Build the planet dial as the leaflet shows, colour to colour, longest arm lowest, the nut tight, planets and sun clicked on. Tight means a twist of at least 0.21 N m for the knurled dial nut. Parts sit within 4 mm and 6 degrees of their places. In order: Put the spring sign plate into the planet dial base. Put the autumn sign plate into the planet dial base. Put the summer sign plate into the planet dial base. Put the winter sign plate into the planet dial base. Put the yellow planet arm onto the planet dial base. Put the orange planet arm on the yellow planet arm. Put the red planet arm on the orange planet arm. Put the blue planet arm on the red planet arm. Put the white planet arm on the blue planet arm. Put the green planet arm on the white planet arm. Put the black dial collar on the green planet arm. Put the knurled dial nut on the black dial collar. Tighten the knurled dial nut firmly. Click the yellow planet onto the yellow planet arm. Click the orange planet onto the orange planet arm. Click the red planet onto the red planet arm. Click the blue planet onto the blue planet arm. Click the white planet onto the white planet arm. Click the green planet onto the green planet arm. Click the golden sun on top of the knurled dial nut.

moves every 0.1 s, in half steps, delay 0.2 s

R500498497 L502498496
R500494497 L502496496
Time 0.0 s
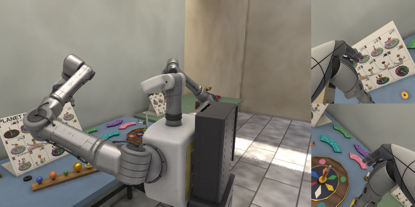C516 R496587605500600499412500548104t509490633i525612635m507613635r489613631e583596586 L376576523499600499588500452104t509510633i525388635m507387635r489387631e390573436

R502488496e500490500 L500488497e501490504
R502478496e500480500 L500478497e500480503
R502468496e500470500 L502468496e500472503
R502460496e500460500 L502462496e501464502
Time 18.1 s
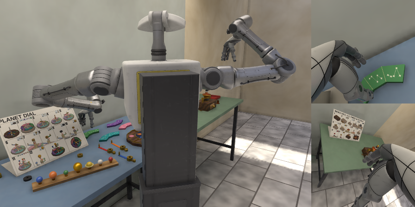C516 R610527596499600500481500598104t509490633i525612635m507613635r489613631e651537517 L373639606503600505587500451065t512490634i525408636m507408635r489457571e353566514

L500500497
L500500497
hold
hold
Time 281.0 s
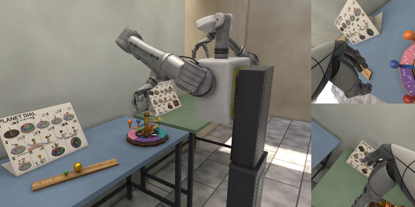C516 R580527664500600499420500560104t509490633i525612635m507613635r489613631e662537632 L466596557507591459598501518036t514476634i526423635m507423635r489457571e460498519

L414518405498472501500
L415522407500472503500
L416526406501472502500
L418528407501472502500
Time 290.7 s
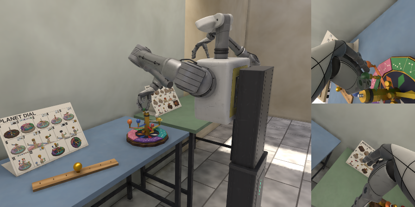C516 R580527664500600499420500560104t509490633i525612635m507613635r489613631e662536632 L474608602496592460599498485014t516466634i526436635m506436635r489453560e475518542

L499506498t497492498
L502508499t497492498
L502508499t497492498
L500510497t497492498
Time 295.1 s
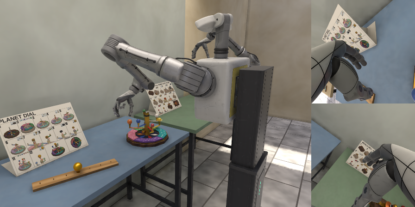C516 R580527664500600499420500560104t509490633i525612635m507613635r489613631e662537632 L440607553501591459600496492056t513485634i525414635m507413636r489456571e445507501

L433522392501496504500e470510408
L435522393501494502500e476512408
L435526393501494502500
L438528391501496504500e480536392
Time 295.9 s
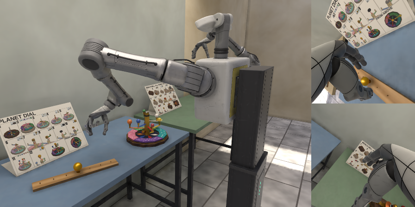C516 R580527664500600499420500560104t509490633i525612635m507613635r489613631e662537632 L413618510500592461600500499056t513485634i525414635m507413636r489456571e436516456

L453538412e508538425
L460536424500496503500e508538441
L470534442e506528461
L481532461e502520483
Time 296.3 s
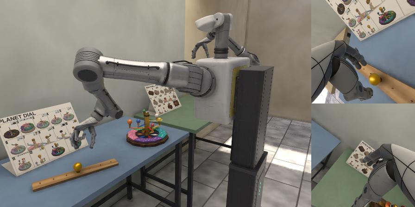C516 R580527663500600499420500560104t509490633i525612635m507613635r489613631e662537632 L402626490500592462600501502056t513485634i525414635m507413636r489456571e437524439

L491518479501500502500e501510492
Le500504497
hold
hold
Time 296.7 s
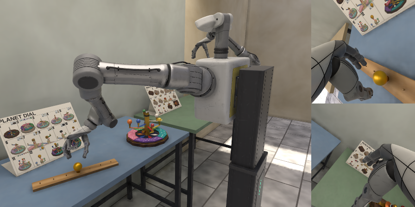C516 R579527664500600499420500560104t509490633i525612635m507613635r489613631e662537632 L398632483500592462600501503056t513485634i525414635m507413636r489456571e438527436

L502500499
hold
L502500499
L503500500
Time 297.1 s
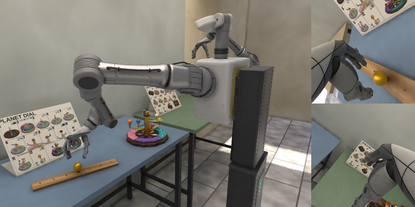C516 R580527664500600499420500560104t509490633i525612635m507613635r489613631e662537632 L398632483500592462600502503056t513485634i525414635m507413636r489456571e438527436

hold
L502500499
hold
hold
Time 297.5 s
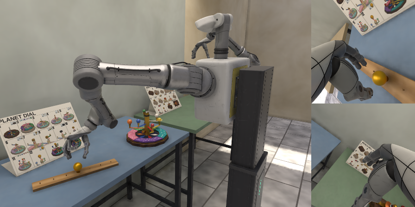C516 R580527664500600499420500560104t509490633i525612635m507613635r489613631e662537632 L399632483500592462600502503056t513485634i525414635m507413636r489456571e438527436

L499520498
L499540498
L499548498
L499544498e492528522
L500534497e494520518
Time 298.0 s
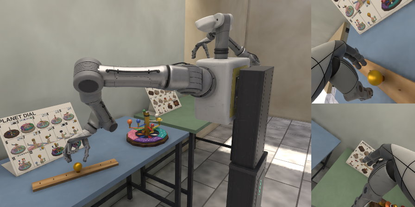C516 R580527664500600499420500560104t509490633i525612635m507613635r489613631e662537632 L398639484500592462600501503056t513485634i525414635m507413636r489456571e436531439

L502522499501500502500t500498500i500501500m500502499e496514511
L502510499t501494500i500505500m500506499
L502504499t501491500i500508500m500509500
Lt502489500i500511500m500510500
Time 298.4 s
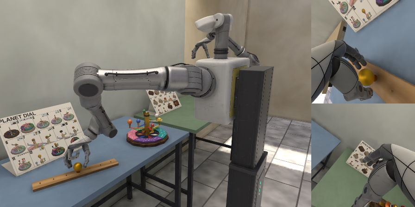C516 R580527664500600499420500560104t509490633i525612635m507613635r489613631e662537632 L398645484499593462600502503049t513482634i525417635m507417635r489456571e436535441

Lt502490500i500511500m500511500
Lt499500500i500500501m500501500
Lt500497499i500499500m500501499r500500498
Lt500493498i499500499m500501498r500500497
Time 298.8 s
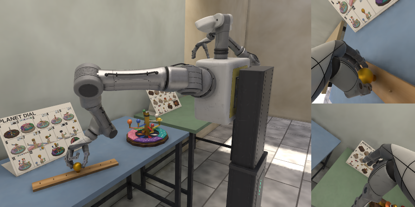C516 R580527664500600499420500560104t509490633i525612635m507613635r489613631e662537632 L398645484499593462600502503037t514477634i526424636m507423636r489456571e436535441

Lt500494499m500502499r500500497
Lt500496500i500503500m500504500r500500497
Lt500496500r500500497
L500498497t500496500i500503500r500500497
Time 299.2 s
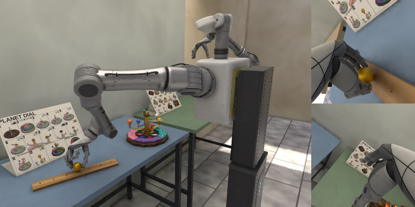C516 R580527664500600499420500560104t509490633i525612635m507613635r489613631e662537632 L398645484499593462600502503036t514475634i525423635m507423635r489456568e436535441

L500498497t500494499i500504499m500505499r500500497
Lt500493499r500499497
Lt500492499
Lt500492499
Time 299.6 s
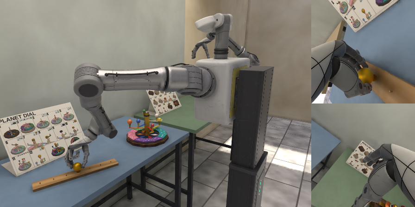C516 R580527664500600499420500560104t509490633i525612635m507613635r489613631e662537632 L398645484499593462600502503035t514476634i526425635m507424635r489456563e436535441

Lt500492499r500499499
L502494499t500492499
L503490497t500492498
L503484497t500491498r500499499
L503478497t500491498m500505498
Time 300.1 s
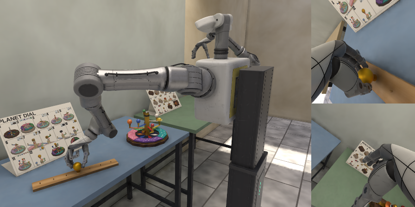C516 R580527664500600499420500560104t509490633i525612635m507613635r489613631e662537632 L398644484499593462600502503035t514475634i526425635m507424636r489455562e436534441

L513462513t500492498
L529440538500502500500t500491498i499504499r500500499
L549430566t500491498e494464531
L563432582499504498500t500491499e491466552
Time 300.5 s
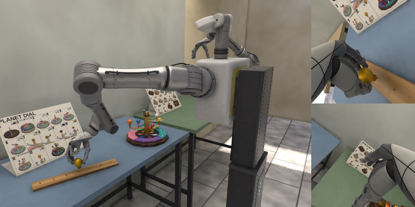C516 R579527663500600499420500560104t509490633i525612635m507613635r489613631e662537632 L401636487499593463600502502034t514475634i526425635m507424635r489454561e436530440

L570438593499504498500t500491499m500505499e490472573
L573444598499504498500t500491499e491478580
L575446596500504500500t500491498e494480586
L575448596500506500500t500491498e497480593
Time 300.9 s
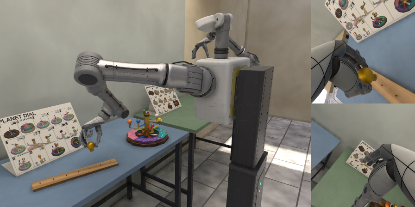C516 R580527664500600499420500560104t509490633i525612635m507613635r489613631e662537632 L417621509498593463600502499034t514475634i526425635m507424635r489454561e435524453

L577452595499506498500t500491498e501482598
L579454595499504498500t500491498e506482601
L579456598499504498500t500491498e513482606
L578458599499506498500t500491498e520484608
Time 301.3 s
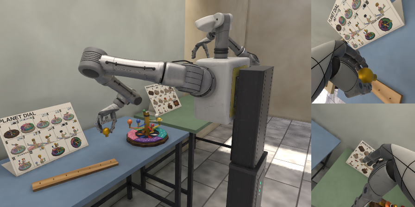C516 R580527664500600499420500560104t509490633i525612635m507613635r489613631e662537632 L431612527496593463600502496034t514475634i526425635m507424635r489454561e435519472

L576462601500506500500t500491498e527486610
L575464596500506500500t500491498e534482607
L577464595t500491499e552464616
L581466597500504500500t500491499e559462612
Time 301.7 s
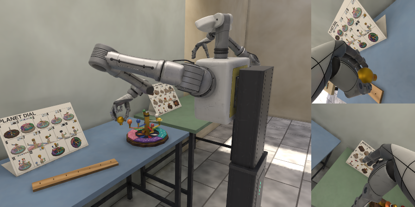C516 R580527664500600499420500560104t509490633i525612635m507613635r489613631e662537632 L447604549494592462600502491034t514475634i526425635m507424635r489454561e440516495

L583466600502506499500t500491499e565472607
L582468598502506499500t500491498e577466602
L577472595t500491498e579474595
L572478593500504500500t500491498e573498585
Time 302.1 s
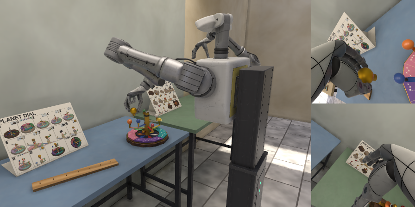C516 R580527664500600499420500560104t509490633i525612635m507613635r489613631e662537632 L465598571493592462599502488034t514475634i526425635m507424635r489454561e455507519

L561492579502504499500t500491498e562514571
L546508561502504499500t500491498e549522556
L528514537t500491498e529524535
L510512512t500491498
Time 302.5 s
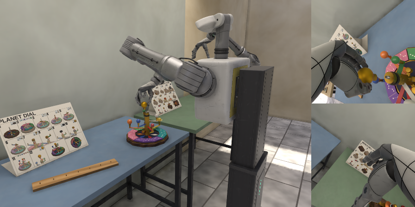C516 R580527664500600499420500560104t509490633i525612635m507613635r489613631e662536632 L479597590493592462599502485034t514475634i526425635m507424635r489454561e468508534

L499506498t500491498
Lt500491498m500506498
L499500496t500491498i500503500
Lt500491498
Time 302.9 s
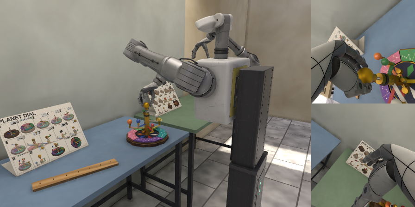C516 R580527664500600499420500560104t509490633i525612635m507613635r489613631e662536632 L479598591493592462599502485034t514475634i526425635m507424635r489454561e470511536

Lt500491499
Lt500491498i499504499
Lt500491498
Lt500491498
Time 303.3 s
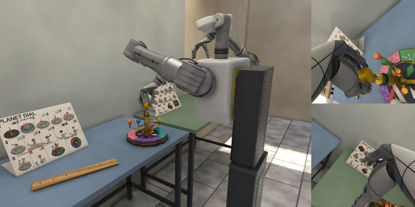C516 R580527664500600499420500560104t509490633i525612635m507613635r489613631e662537632 L479598591493592463599502485034t514475634i526425636m507424635r489454561e470511536

Lt500491498
L501498494t500491498
Lt500491498
Lt500491498
Lt500491499
Lt500491499
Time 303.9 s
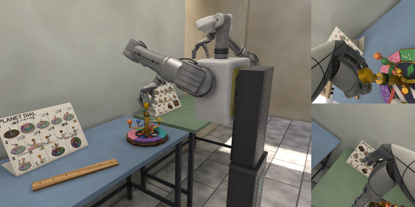C516 R580527664500600499420500560104t509490633i525612635m507613635r489613631e662537632 L479598591493592463599502485034t514475634i526425635m507424635r489454561e469511536

L500498497500500503500t500491499
L502498499496500508500t500491498
L506500501493500514500t500491498
L507500499491500518500t500491498
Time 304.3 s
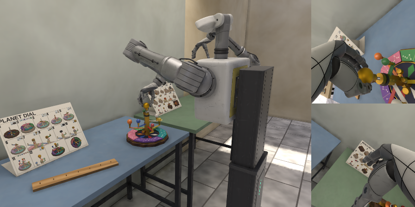C516 R580527664500600499420500560104t509490633i525612635m507613635r489613631e662537632 L479598591489591461599505485034t514475634i526425635m507424635r489454561e471511537

L507502499491502518500t500491498e544496531
L503504497t500491498e538490523
L500508497t500491498e526492515
L499514496500500500500t500491498
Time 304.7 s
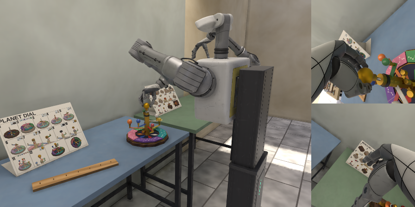C516 R580527664500600499420500560104t509490633i525612635m507613635r489613631e662536632 L480599591480588457598514484034t514475634i526425635m507424635r489454561e478510542

L499514496t500491498
L500514497t500491499i500503500
L500510497t500491499
L500506497t500491499
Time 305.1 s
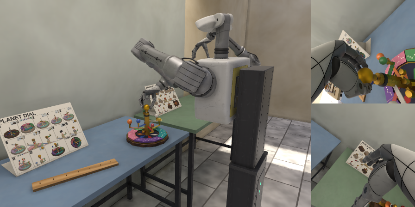C516 R580527664500600499420500560104t509490633i525612635m507613635r489613631e662536632 L479602591481588456598514484034t514475634i526425636m507425635r489454561e480511543

Lt500491498
Lt500491498
Lt500491498
Lt500492499m500505499
L502498499t500493499i499501500m500504499
L502494499t500494499r500500501
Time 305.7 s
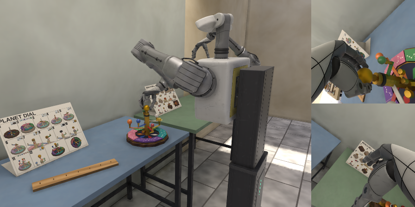C516 R580527664500600499420500560104t509490633i525612635m507613635r489613631e662536632 L479603591480588456598514484034t514475634i526426636m507425635r489454561e479511543

L500492497t500494499m500504499
L500490497t500494499r500501502
L502490499t500494499m500503499r500501502
Lt500494499
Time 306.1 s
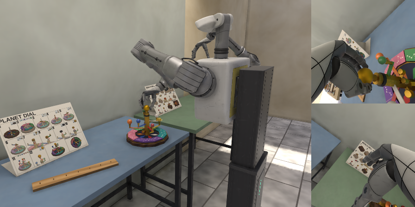C516 R580527664500600499420500560104t509490633i525612635m507613635r489613631e662536632 L479602591481588456598514484035t514476634i525425636m507425635r489454562e479511543

Lt500494499r500500502
L500494497t500494499i500502499
Lt500496499i500501499m500502499
Lt500498500i500501500m500501500r500500499
Lt500500499i500500501m500499500
Lt500501500i500499500
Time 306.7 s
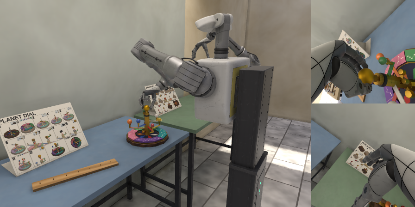C516 R580527664500600499420500560104t509490633i525612635m507613635r489613631e662536632 L479602591480588456598514484036t514477634i526424636m507425635r489455564e479510543

Lm500498500
Lt500501500i500498500m500498500
Lt500502500i500497500m500496500
Lt499505500i500493500m500494500r500501502
Lt499506500i500492499m500492500r500501505
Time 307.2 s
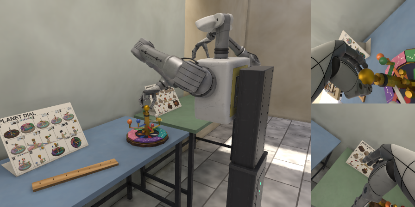C516 R580527664500600499420500560104t509490633i525612635m507613635r489613631e662536632 L479601591480588456598514484039t514478634i526422636m507423635r489455563e479510543

Lt499504500i500494500r500501506
Li500498500m500497500r500501505
hold
L502492496t500501500i500500499m500499500r500500502
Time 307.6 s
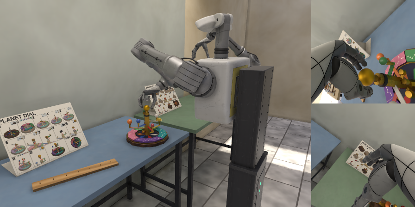C516 R580527664500600499420500560104t509490633i525612635m507613635r489613631e662536632 L479601591480588456598514484053t513484634i526414636m507415635r489456569e479510543

L512458493t500503500i500497500m500497500
L527424488r500500501
L560414479e546422496
L592428470m500499500e570422506
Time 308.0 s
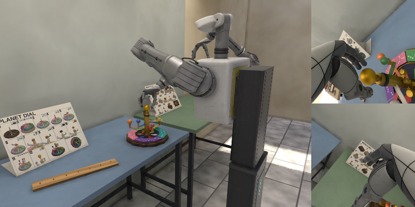C516 R579527664500600499420500560104t509490633i525612635m507613635r489613631e662536632 L481596590480588457598514484056t513485634i526413635m507413635r489456571e480505541

L611450468e573446512
L612474469e571470519
L602496475e555500525
L587512482e536530530
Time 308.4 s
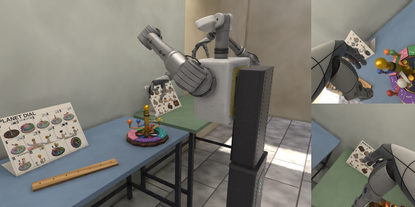C516 R580527664500600499420500560104t509490633i525612635m507613635r489613631e662536632 L503582584480588457598514484059t512487634i526412636m507412635r489457571e494491543

L563524492e516552531
L541528497e506558529
L522520498e500540518
hold
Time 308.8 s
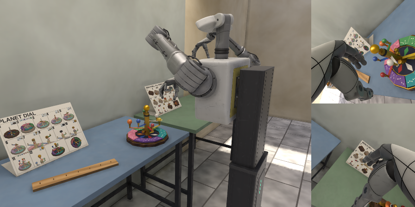C516 R580527664500600499420500560104t509490633i525612635m507613635r489613631e662536632 L517586583480588457598514484059t512487634i526412636m507412635r489457571e498499548

hold
L502498496
hold
hold
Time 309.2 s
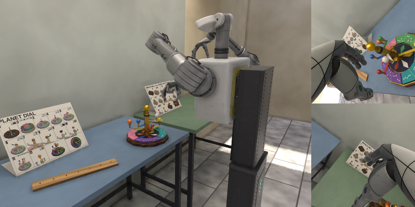C516 R580527664500600499420500560104t509490633i525612635m507613635r489613631e662536632 L518588583480588456598514484059t512487634i526412636m507412635r489457571e498501549

hold
L502498499
hold
hold
hold
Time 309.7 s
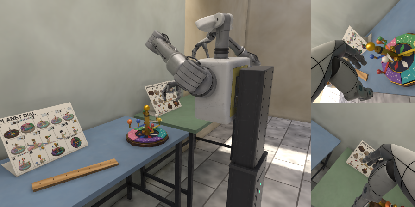C516 R580527664500600499420500560104t509490633i525612635m507613635r489613631e662536632 L519587583481588456598514484059t512487634i526412636m507412635r489457571e498501549

hold
hold
hold
hold
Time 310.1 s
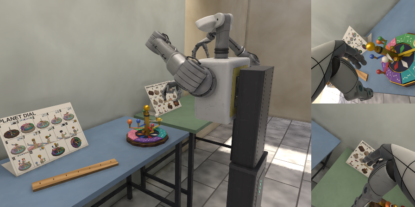C516 R580527664500600499420500560104t509490633i525612635m507613635r489613631e662536632 L519587583480588456598514484059t512487634i526412636m507412635r489457571e498501549

hold
hold
hold
hold
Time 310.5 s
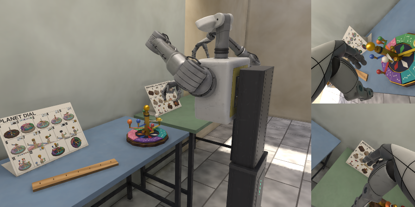C516 R580527664500600499420500560104t509490633i525612635m507613635r489613631e662536632 L519587583480588456598514484059t512487634i526412636m507412635r489457571e498501549

done
